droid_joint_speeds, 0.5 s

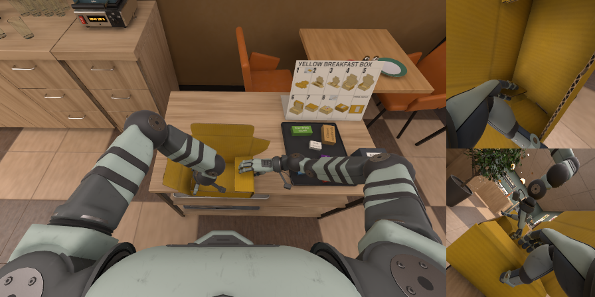R joints 66 40 48 75 -25 -40 -118, 420 -107 822, 3 52 -85, 4 85 52, 61, tips 12 2 104, 18 75 105, 3 76 105, -10 76 102. L joints 84 -4 41 92 64 27 -2, 394 112 795, -25 43 -87, -95 5 30, 81, tips 12 25 95, 18 -96 100, 8 -105 97, -15 -92 101. Torso joints 837. Base. Head 0 60. Camera 119 -3 1554, 50 0 -87, 0 -100 0

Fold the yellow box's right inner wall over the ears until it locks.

[0.48, -0.23, -0.33, 0.40, 0.57, 0.72, 0.04, 0.28, 0.002, 0.001, 0.000, 0.000, 0.000, 0.000, 0.000, 0.000, 0.000, 0.000, 0.000, 0.000, 0.00, 0.00, 0.00, 0.00, 0.00, 0.00, 0.00, 0.00, 0.000, 0.000, 0.000, 0.000, 0.000, 0.000, 0.000, 0.000, 0.000, 0.000, 0.000, 0.000, 0.000, 0.000, 0.000, 0.000, 0.00, 0.00]
